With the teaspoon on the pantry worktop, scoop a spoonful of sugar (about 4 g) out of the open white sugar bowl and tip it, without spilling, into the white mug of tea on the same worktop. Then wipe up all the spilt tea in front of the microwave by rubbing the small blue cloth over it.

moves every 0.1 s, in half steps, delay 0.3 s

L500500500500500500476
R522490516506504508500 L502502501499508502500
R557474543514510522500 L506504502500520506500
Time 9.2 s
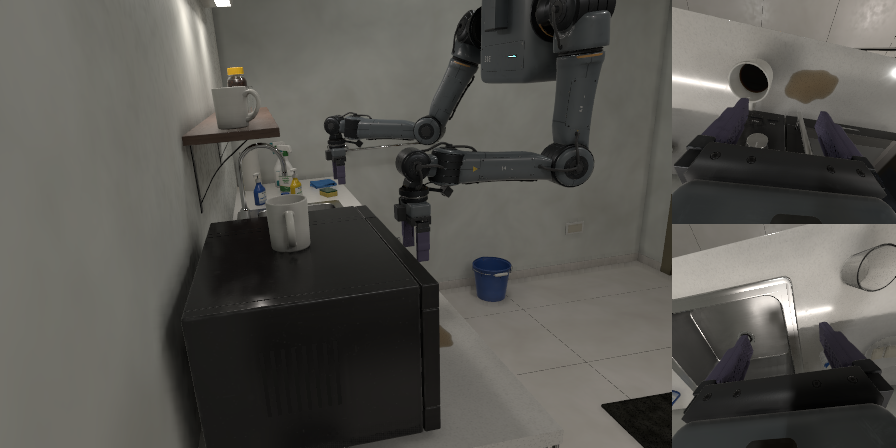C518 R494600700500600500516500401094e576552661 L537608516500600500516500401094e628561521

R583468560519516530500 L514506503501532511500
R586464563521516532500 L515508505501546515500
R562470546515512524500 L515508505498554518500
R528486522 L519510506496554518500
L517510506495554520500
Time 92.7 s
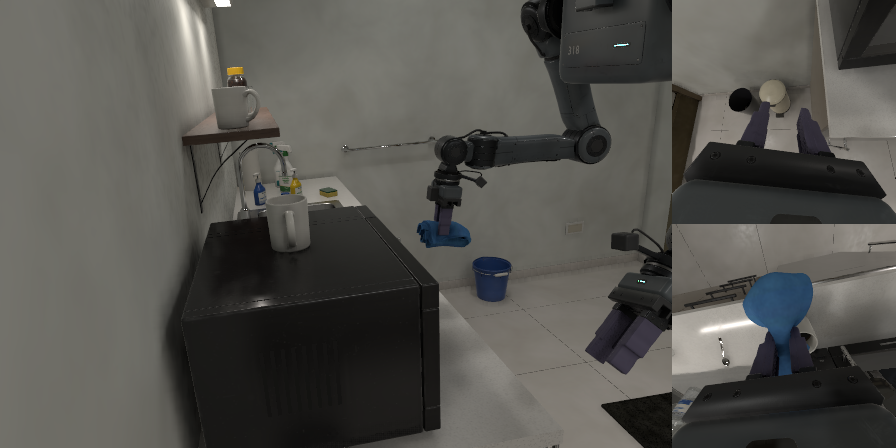C518 R559606546487599498516500401020e656556557 L579601388433570475498531595040e664508355

B502472500
B502468500
B502464500
B502461500
B503458500
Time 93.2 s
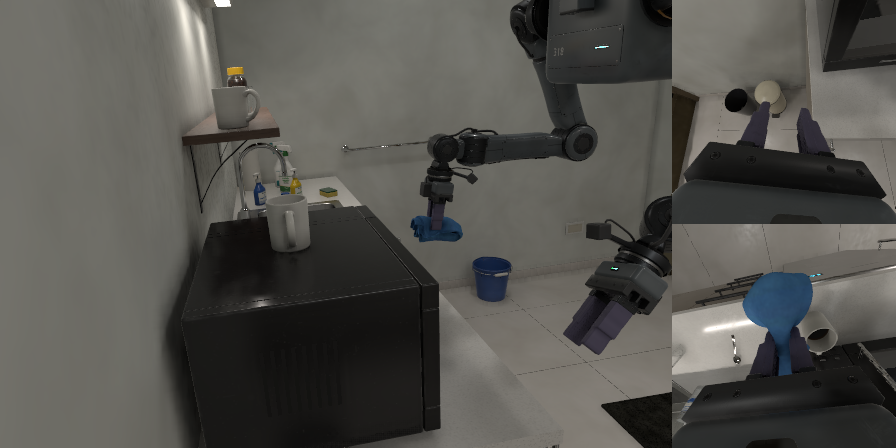C518 R556606560487599498516500401020e653556571 L577601402433570475498531595040e661508369

B503455500
B503451500
B503448500
B503445500
B504443500
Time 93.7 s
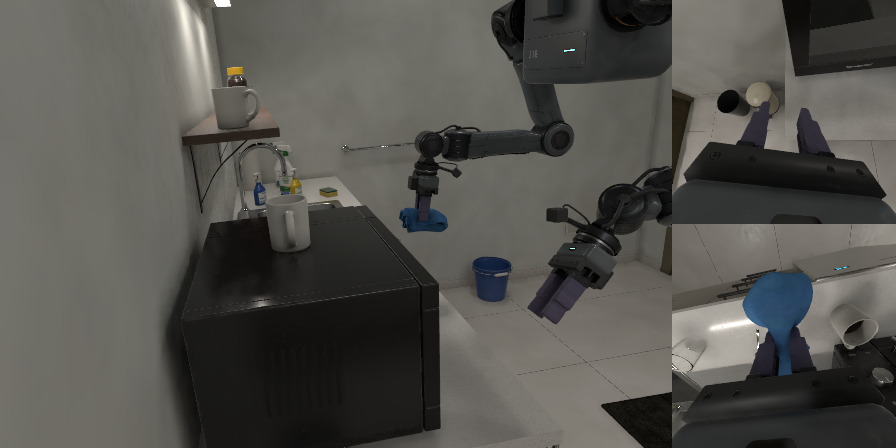C518 R551606583487599498516500401020e648556595 L572601426433570475498531595040e656508393

B504441500
B504438500
B504435500
B504433500
B504432500
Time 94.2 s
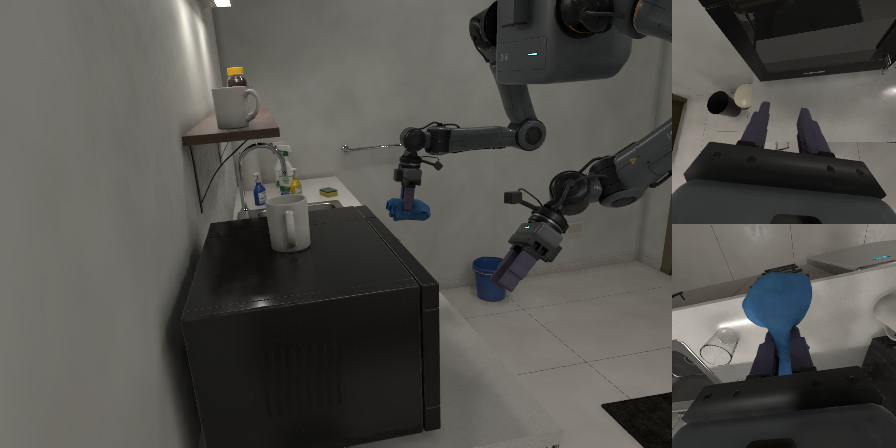C518 R544606615487599498516500401020e641556626 L565601457433570475498531595040e649508424

B504430500
B504429500
B504428500
B505427500
B505426500
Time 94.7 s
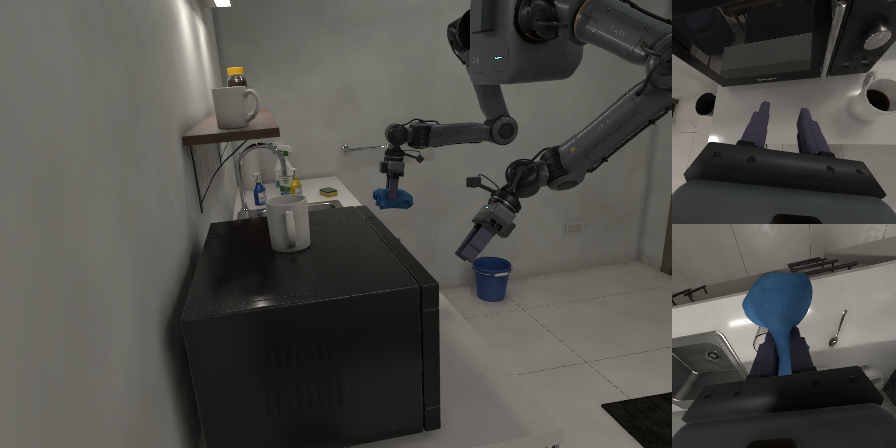C518 R536606652487599498516500401020e633556664 L557601495433570475498531595040e641508462

B504426500
B504426500
B505426500
B505426500
B504426500
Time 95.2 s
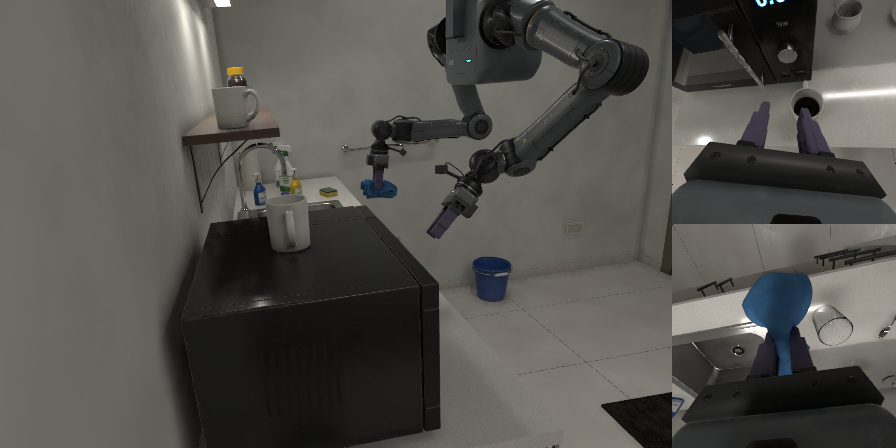C518 R528606692487599498516500401020e625556703 L549602535433570475498531595040e633508502

B504427500
B505428500
B505429500
B504430500
B504432500
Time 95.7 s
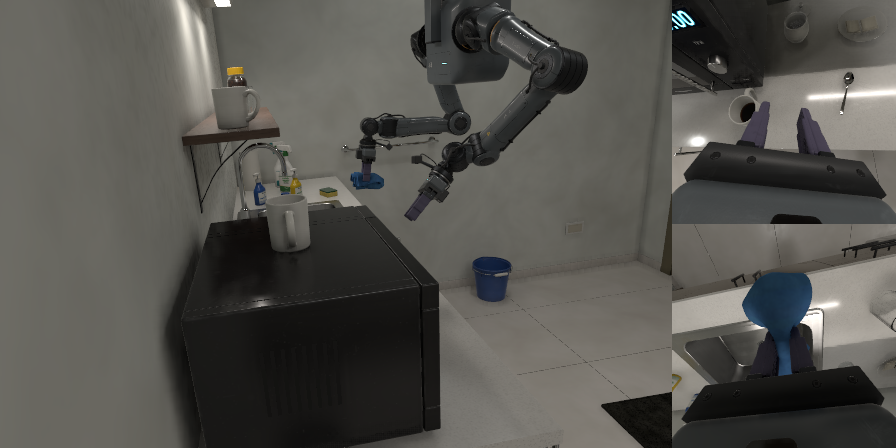C518 R519606732487599498516500401020e616556743 L540602575433570475498531595040e624508542

B504434500
B504436500
B504438500
B503440499
B503443499
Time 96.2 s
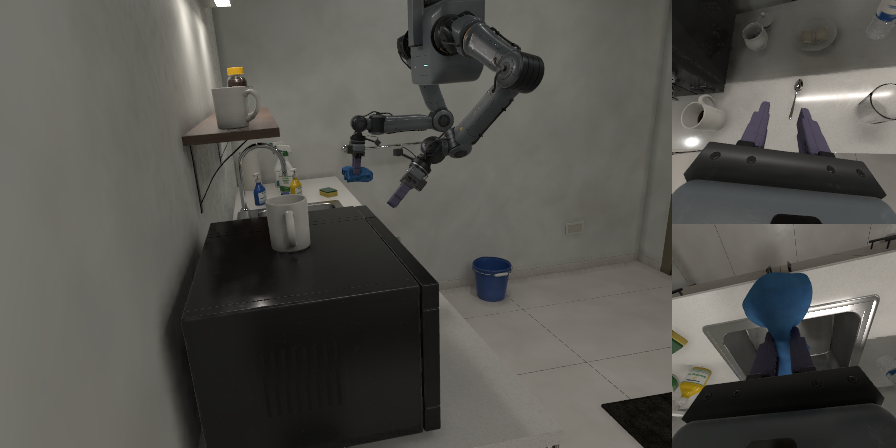C518 R511606769487599498516500401020e608556780 L532602612433570475498531595040e616508578

B503446500
B503449501
B503452500
B503455500
B503458500
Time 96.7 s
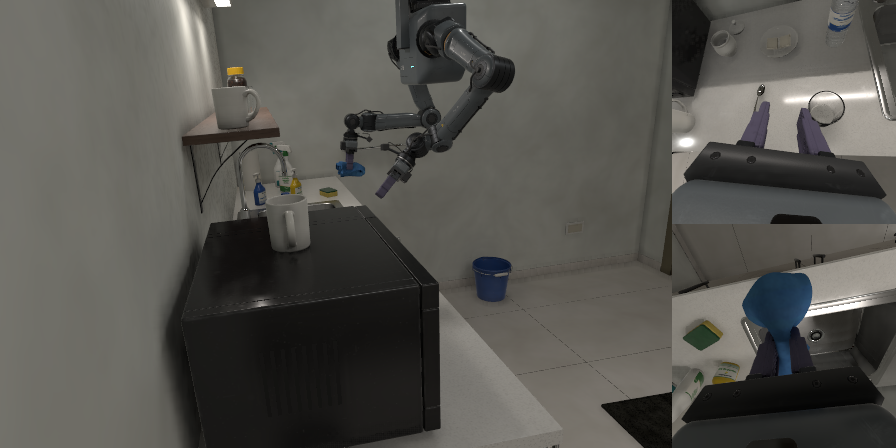C518 R505606800487599498516500401020e602556810 L526602642433570475498531595040e610508609

B503462500
B502465500
B502469500
B501473500
B501476500
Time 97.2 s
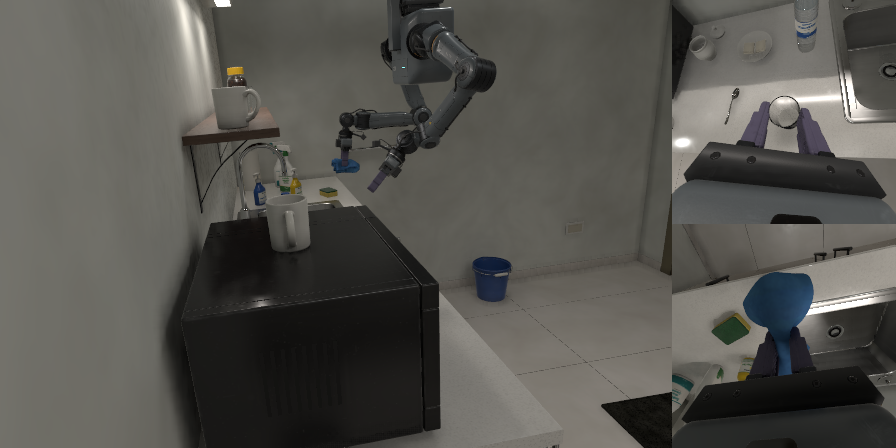C518 R500606822487599498516500401020e597556833 L521601664433570475498531595040e605508631

B501480500
B501485500
R501500498 B501489500
B501493500
B500496500
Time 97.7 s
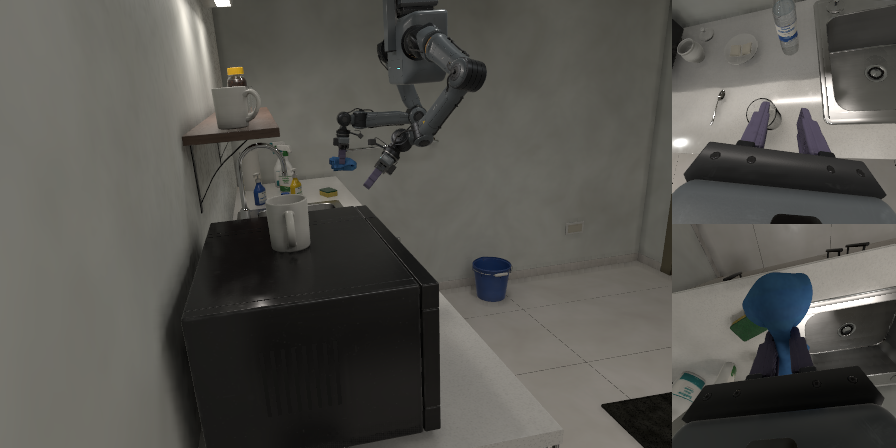C518 R498606834487599498516500401020e595556844 L518602676433570475498531595040e603508643

hold
hold
hold
hold
hold
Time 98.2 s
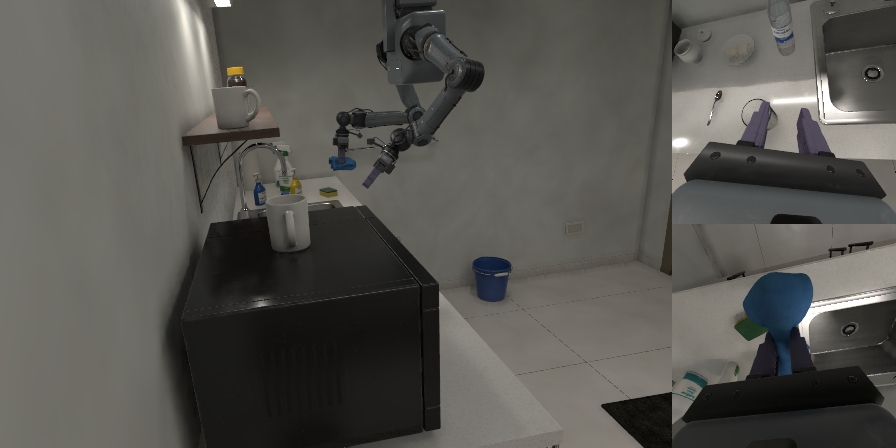C518 R497606836487599498516500401020e594556847 L518602678433570475498531595040e602508645

hold
R494506519
R483512543501500498500
R473518567499500496500
R466524583
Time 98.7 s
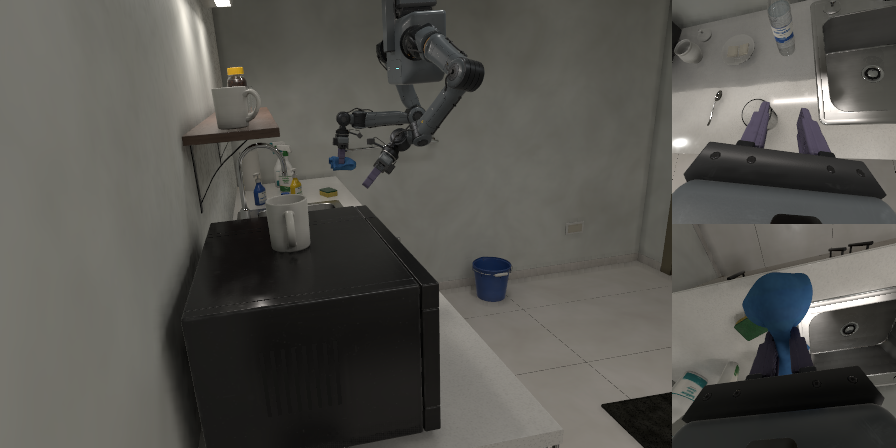C518 R497607837487599498516500401020e594556845 L518602678433570475498531595040e602508645

R462528593501500496500
R463528597502498494500
R465524598502498494500
R469524593501500496500
R468524595501500496500
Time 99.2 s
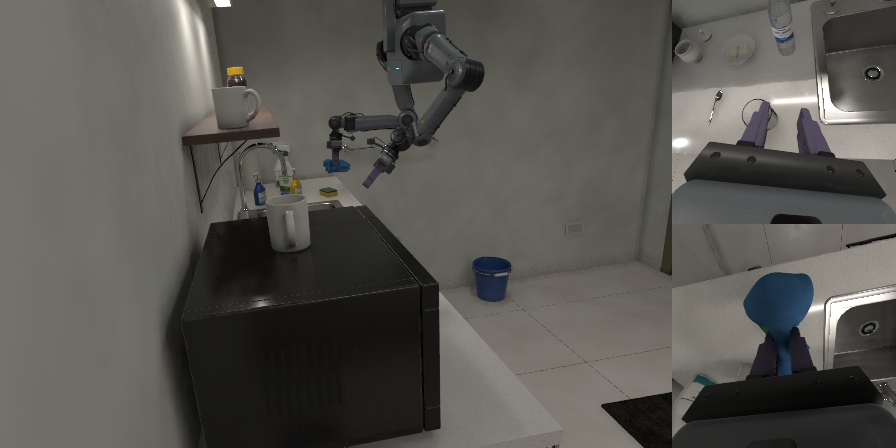C518 R487614862492600498516499401020e579559835 L518602678433570475498531595040e602508645

R464524595501500496500
R462524595501500496500
R467526592501500496500
R467530590501500496500
R469534587501498496500
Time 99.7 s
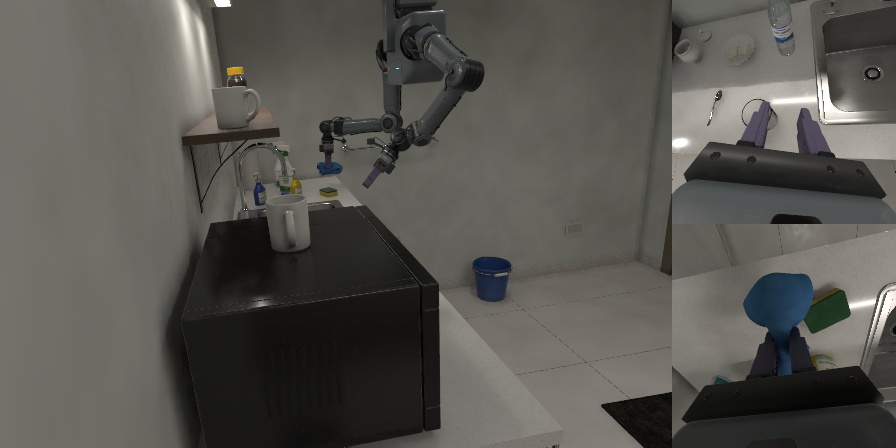C518 R478620886495600499516499401020e560561843 L518601678433570475498531595040e602508645

R469538580501498496500
R471544573501500496500
R476546557
R483548543
R492556523
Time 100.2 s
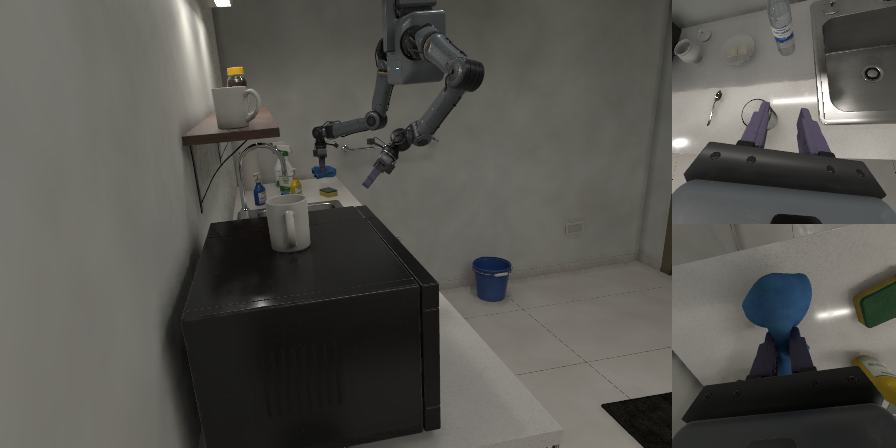C518 R469631909500600499516499401020e543556859 L518601678433570475498531595040e602508645

R495558509
R500550500
R500536500501500498540
R500518500501500498540
R500506500500500500540
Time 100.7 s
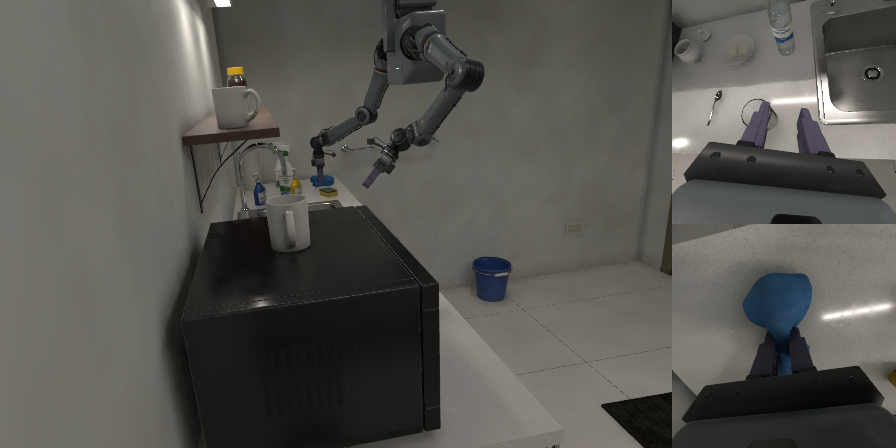C518 R467645915500600500516500401020e534551868 L518601678433570475498531595040e602508645

R503504497500500500540
R503504497500498500540
R501504496500498500539
hold
hold
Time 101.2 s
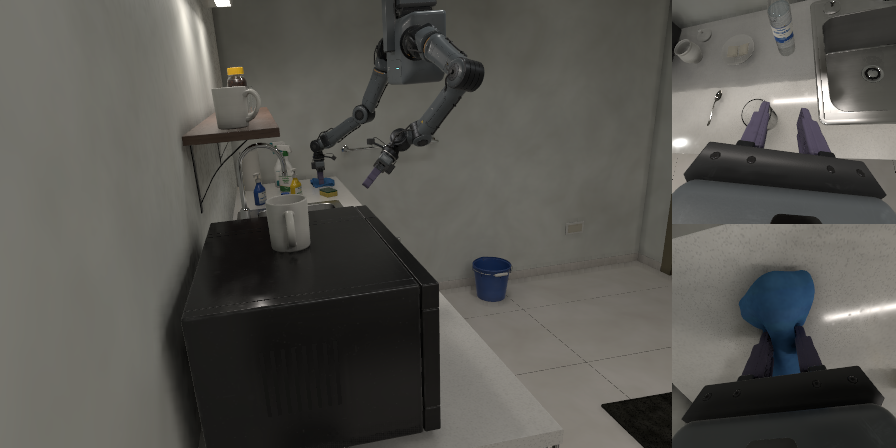C518 R467648915500600500516500401047e532550869 L518602678433570475498531595040e602508645

hold
hold
R500496500500500500508
R499480502
R499460502
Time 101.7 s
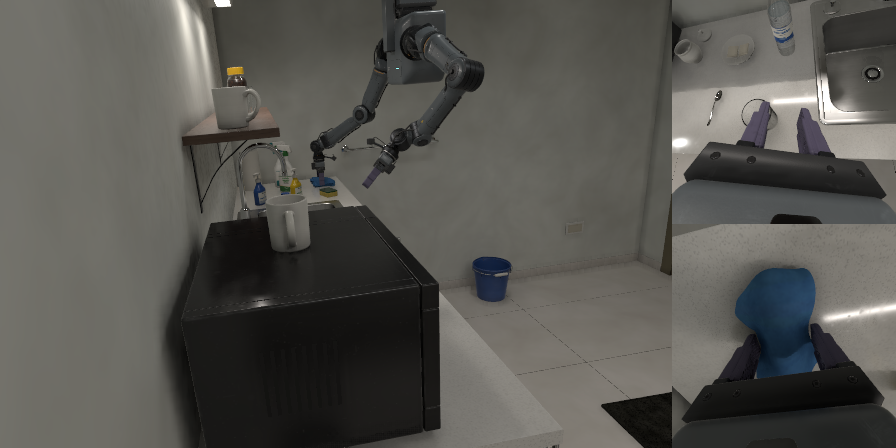C518 R467648915500600500516500401072e532550869 L518601678433570475498531595040e602508645

R500438500
R501424496
R508420484
R517422470
R524430453
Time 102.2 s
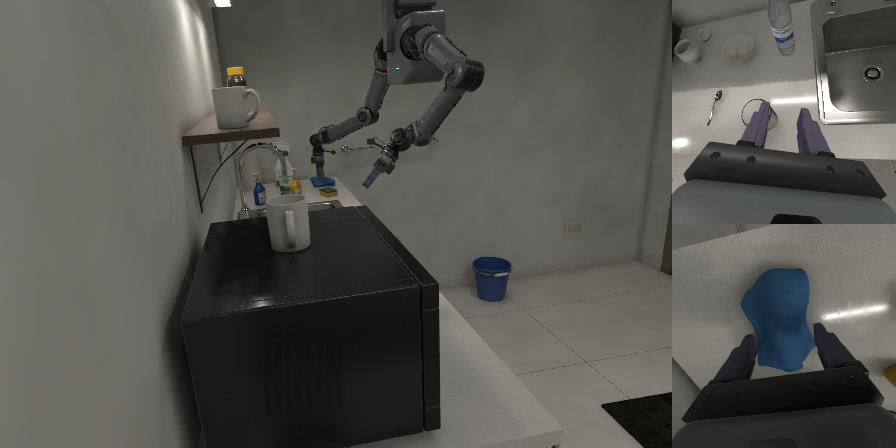C518 R467635915500600500516500401080e538554865 L518602678433570475498531595040e602508645

R529440446
R524454453
R517468468
R508484482
hold
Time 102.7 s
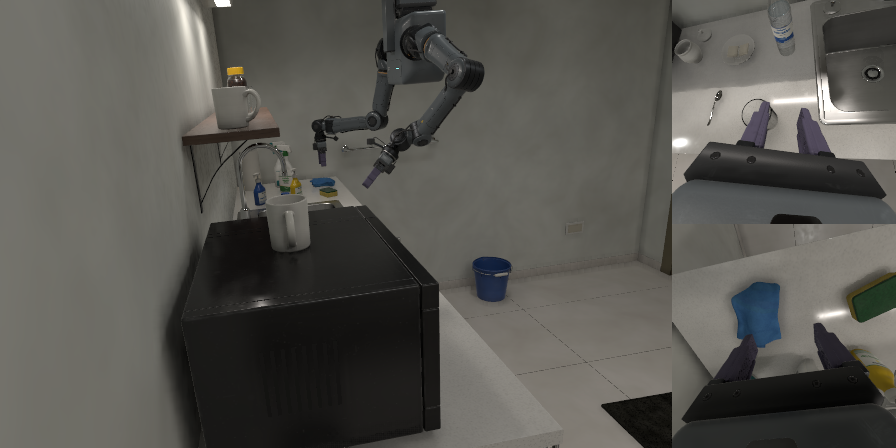C518 R473617903500600500516500401080e549559854 L518601678433570475498531595040e602508645

hold
hold
hold
hold
hold
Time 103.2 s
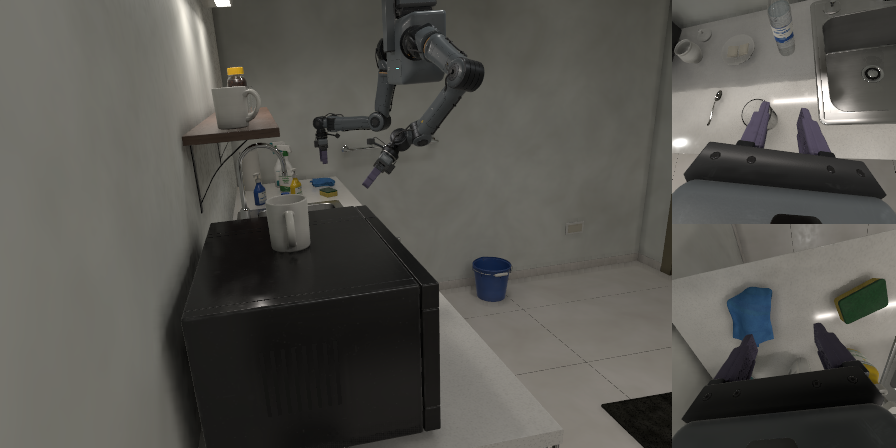C518 R474615901500600500516500401080e550559852 L518601678433570475498531595040e602508645

hold
hold
hold
hold
hold
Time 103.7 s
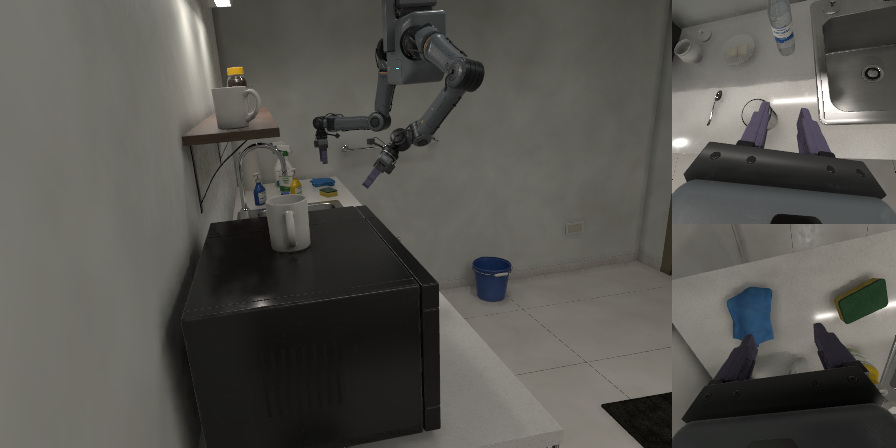C518 R474615901500600500516500401080e550559852 L518602678433570475498531595040e602508645

hold
hold
hold
hold
hold
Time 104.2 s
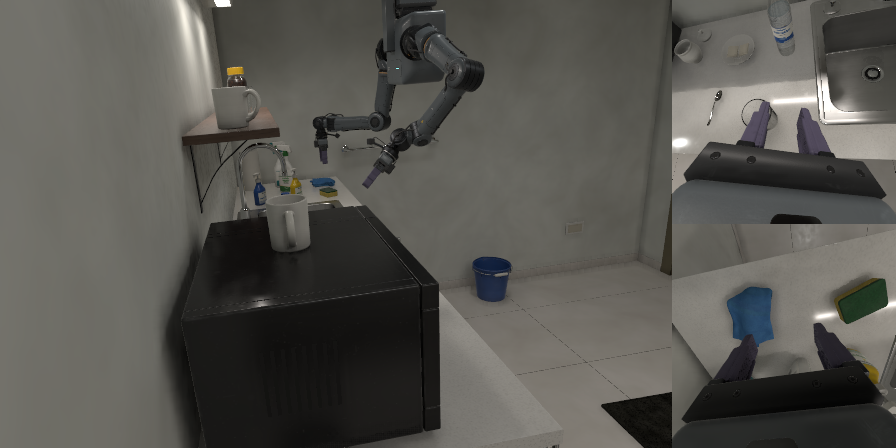C518 R474615901500600500516500401080e550559852 L518601678433570475498531595040e602508645

hold
hold
hold
hold
hold
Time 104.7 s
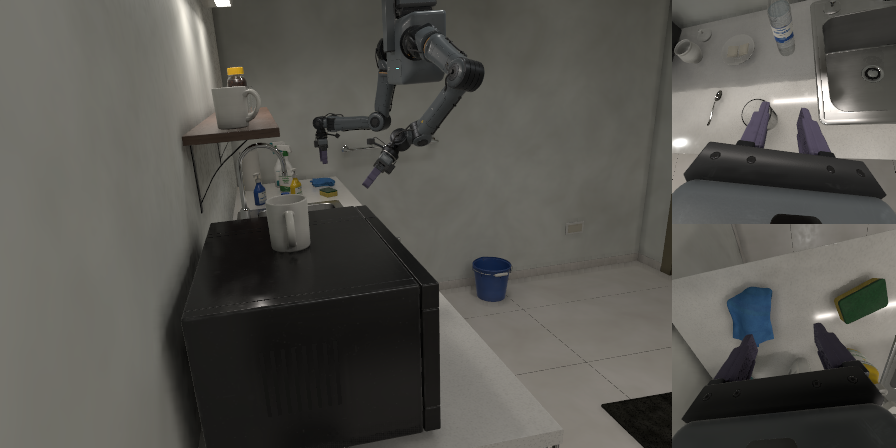C518 R474615901500600500516500401080e550559852 L518601678433570475498531595040e602508645

done
